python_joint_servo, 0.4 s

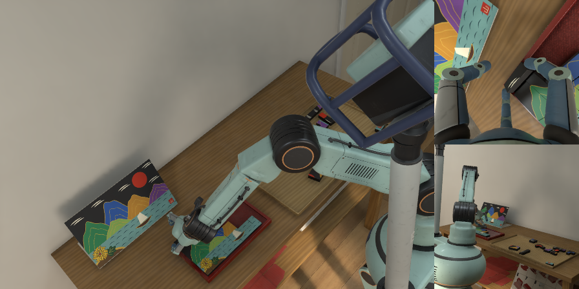R joints -50 49 88 -74 34 -70, 493 438 50, 61 0 -80, -80 -1 -61, 69, tips 0 -39 146, 39 20 147, -39 21 147. Torso joints 278. Base. Camera -226 748 1221, 56 -40 -73, -69 -71 -13
arm.servo_j([-0.868, 0.847, 1.528, -1.283, 0.594, -1.226])
arm.gripper.move(0.069)
arm.move_thumb(0.000, -0.039, 0.146)
arm.move_index(0.039, 0.020, 0.147)
arm.move_middle(-0.039, 0.021, 0.147)
torso.move(0.278)
base.move(0.000, 0.000, 0.000)

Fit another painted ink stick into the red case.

arm.servo_j([-0.867, 0.849, 1.528, -1.296, 0.593, -1.213])
arm.gripper.move(0.054)
arm.move_index(0.032, 0.019, 0.146)
arm.move_middle(-0.033, 0.019, 0.146)
